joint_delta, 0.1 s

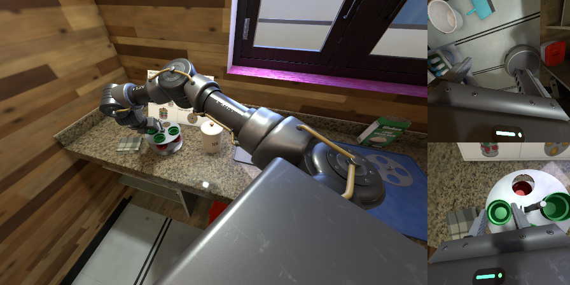R joints 97 3 -117 58 -74 -15 6, 728 -197 117, 45 -36 -82, -64 -77 -1, 51. L joints -9 125 8 133 -63 23 144, 338 459 241, 0 0 -100, 0 -100 0, 110. Torso joints 729. Base. Head -43 47. Camera 108 -54 601, 50 -47 -73, -68 -73 0

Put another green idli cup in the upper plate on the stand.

R500500500499500500499513 B500500500 E501500
